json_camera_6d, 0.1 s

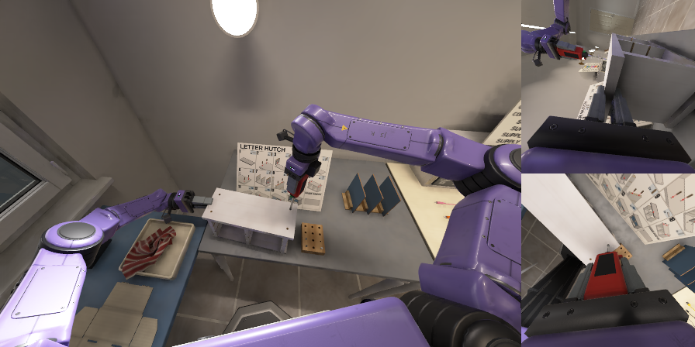R 113 32 545, -1 65 76, 67 -56 49, 46. L -201 118 692, 100 5 -5, 0 67 74, 16. Base. Head -10 48. Camera 757, 0 -67 -74
{"right": {"position": [0.113, 0.032, 0.545], "rotation": [-0.742, -0.512, 0.433, 0.671, -0.557, 0.490], "gripper": 0.046}, "left": {"position": [-0.201, 0.118, 0.692], "rotation": [-0.064, 0.741, -0.668, 0.004, 0.670, 0.743], "gripper": 0.016}, "base": [0.000, 0.000, 0.000], "head": [-0.176, 0.839]}

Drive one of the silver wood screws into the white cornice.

{"right": {"position": [0.114, 0.036, 0.553], "rotation": [-0.735, -0.510, 0.447, 0.678, -0.543, 0.495], "gripper": 0.036}, "left": {"position": [-0.201, 0.119, 0.693], "rotation": [-0.067, 0.741, -0.668, 0.002, 0.670, 0.742], "gripper": 0.000}, "base": [0.000, 0.000, 0.000], "head": [-0.175, 0.839]}
